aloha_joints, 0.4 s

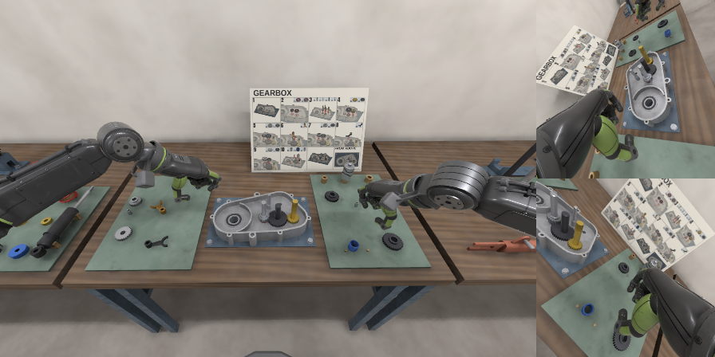R joints 84 74 -89 124 64 -58 40, 441 -264 95, -3 -1 -100, 96 29 -4, 21, tips 17 22 106, 17 72 107, 6 43 75, -10 40 66, -21 39 59. L joints 72 55 -68 103 91 -64 -16, 488 180 119, 0 0 -100, -51 86 0, 29, tips 16 -16 107, 16 -77 108, 6 -43 74, -10 -40 66, -21 -39 59. Torso joints 335. Base. Head 0 43. Camera 105 0 541, 73 0 -68, 0 -100 0
[1.254, 0.963, -1.180, 1.799, 1.591, -1.109, -0.275, 0.31, 0.016, -0.016, 0.107, 0.016, -0.077, 0.108, 0.006, -0.043, 0.074, -0.010, -0.040, 0.066, -0.021, -0.039, 0.059, 1.462, 1.284, -1.556, 2.159, 1.114, -1.018, 0.703, 0.22, 0.017, 0.022, 0.106, 0.017, 0.072, 0.107, 0.006, 0.043, 0.075, -0.010, 0.040, 0.066, -0.021, 0.039, 0.059, 0.335, 0.000, 0.000, 0.000, -0.001, 0.751]

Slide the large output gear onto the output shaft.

[1.255, 0.962, -1.180, 1.797, 1.591, -1.110, -0.276, 0.31, 0.016, -0.016, 0.107, 0.016, -0.077, 0.108, 0.006, -0.043, 0.075, -0.010, -0.040, 0.066, -0.021, -0.039, 0.059, 1.368, 1.456, -1.581, 2.110, 1.117, -0.865, 0.582, 0.22, 0.017, 0.023, 0.106, 0.017, 0.072, 0.107, 0.006, 0.043, 0.075, -0.010, 0.039, 0.066, -0.022, 0.039, 0.059, 0.335, 0.000, 0.000, 0.000, 0.001, 0.751]
